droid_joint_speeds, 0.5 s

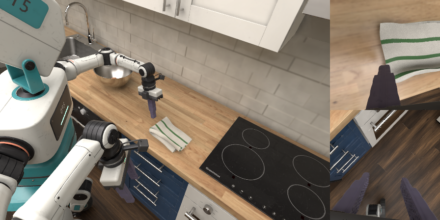R joints 135 61 -109 129 -75 87 -105, 386 -240 198, 27 0 -96, -16 -99 -5, 64. L joints 82 54 -75 105 85 -86 -87, 499 225 81, 18 -16 -97, 66 -72 24, 0. Torso joints 393. Camera 388 -558 795, 16 75 -64, 99 -12 11

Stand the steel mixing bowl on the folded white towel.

[0.00, 0.00, 0.00, 0.00, 0.00, 0.00, 0.00, 0.50, 0.09, 0.51, 0.08, 0.39, 0.06, -0.34, -0.37, 0.83, 0.000]
